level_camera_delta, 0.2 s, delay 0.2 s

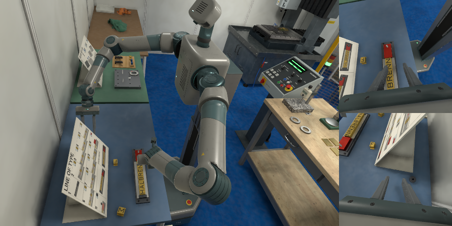R -345 991 899, 12 86 -50, -97 0 -23, 46. L 18 970 710, -10 87 49, 98 0 19, 54. Camera 1910, 9 64 76, 99 -14 0

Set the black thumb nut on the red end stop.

R429512455499499500500 L501500497500500500500
